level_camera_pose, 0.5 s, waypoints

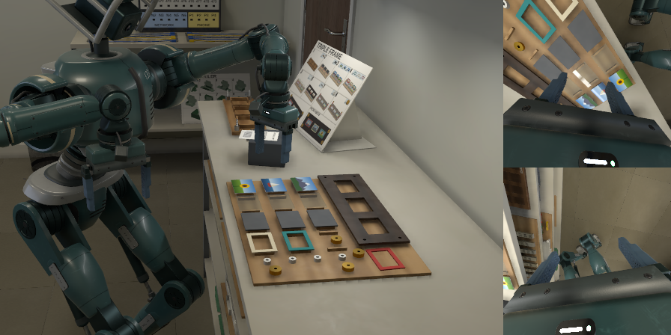R -263 573 1172, 0 100 0, -84 0 -54, 110. L 63 545 1377, 0 100 1, -71 -1 71, 72. Base. Camera 1513, 1 39 92, 100 -3 0
R434643543500600500416500446110 L516636594500600501429499571072 B500500500

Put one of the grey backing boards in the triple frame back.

L510649584500600500402500519072
